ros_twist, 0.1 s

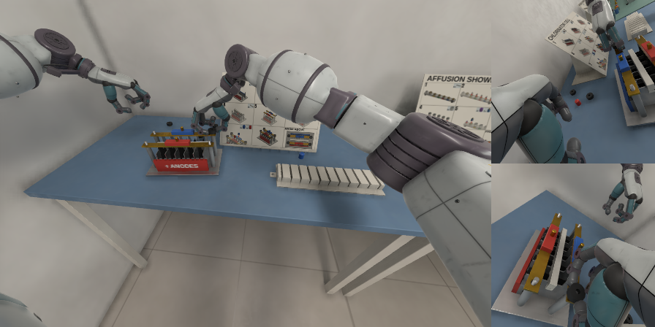R 709 343 110, 0 0 -100, -18 98 0, 6, tips 12 39 133, 37 75 135, 9 55 93. L 689 673 153, 11 -10 -99, -70 70 -14, 18, tips 25 -32 134, 25 -85 135, 9 -55 92. Camera 256 31 420, 71 28 -65, 37 -93 0

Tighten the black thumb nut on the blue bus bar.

right_twist: {linear: {x: 0.000, y: -0.001, z: 0.000}, angular: {x: 0.00, y: 0.00, z: 0.00}}
right_gripper: {position: 0.000}
right_thumb: {thumb_x: 0.014, thumb_y: -0.012, thumb_z: -0.008}
right_index: {index_x: -0.026, index_y: 0.010, index_z: -0.008}
right_middle: {middle_x: 0.000, middle_y: 0.000, middle_z: 0.000}
left_twist: {linear: {x: 0.000, y: -0.001, z: 0.000}, angular: {x: 0.00, y: 0.00, z: 0.00}}
left_gripper: {position: 0.018}
left_thumb: {thumb_x: 0.000, thumb_y: 0.000, thumb_z: 0.000}
left_index: {index_x: 0.000, index_y: 0.000, index_z: 0.000}
left_middle: {middle_x: 0.000, middle_y: 0.000, middle_z: 0.000}
